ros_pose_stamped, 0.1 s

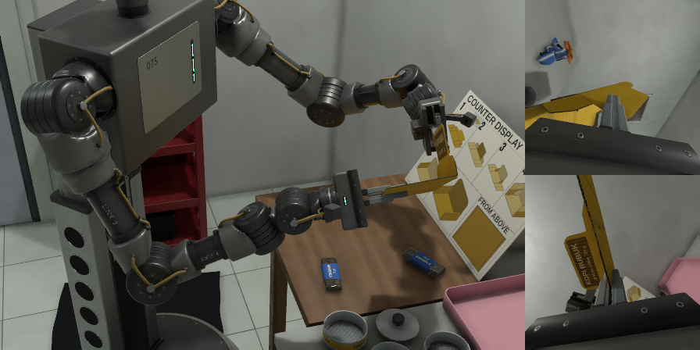R 632 23 342, 85 47 23, 47 -48 -74, 1. L 670 156 378, 47 -88 9, -24 -3 97, 0. Camera 910 -1063 1142, -38 72 -57, 88 47 1
right_pose: {position: {x: 0.6317, y: 0.0231, z: 0.3423}, orientation: {x: -0.613, y: 0.110, z: -0.606, w: 0.495}}
right_gripper: {position: 0.0014}
left_pose: {position: {x: 0.6698, y: 0.1561, z: 0.3776}, orientation: {x: 0.669, y: 0.088, z: 0.257, w: 0.691}}
left_gripper: {position: 0.0000}

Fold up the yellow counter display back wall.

right_pose: {position: {x: 0.6325, y: 0.0226, z: 0.3422}, orientation: {x: -0.614, y: 0.111, z: -0.606, w: 0.493}}
right_gripper: {position: 0.0000}
left_pose: {position: {x: 0.6455, y: 0.1415, z: 0.3716}, orientation: {x: 0.668, y: 0.085, z: 0.255, w: 0.694}}
